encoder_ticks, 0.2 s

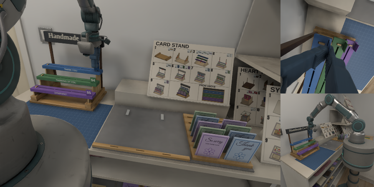R joints 16 46 83 -1 48 -84, 660 -179 205, 6 -2 -100, -93 37 -6, 1. Torso joints 359. Base. Camera -216 -193 478, 86 -25 -45, -24 -97 8
2227,2569,2991,2042,2590,1094,1,359,0,0,2048

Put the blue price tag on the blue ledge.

2226,2575,2991,2042,2584,1094,0,359,0,0,2048
